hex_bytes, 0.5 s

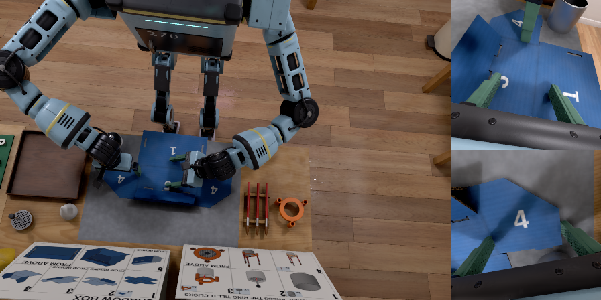R -253 1196 357, 6 100 -1, -99 6 9, 110. L -84 1195 357, -78 62 7, 9 0 100, 80. Base. Camera 1212, 8 94 35, 100 -8 0

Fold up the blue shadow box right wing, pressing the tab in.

80E7F36D6994807803013800800800800800800462800800800
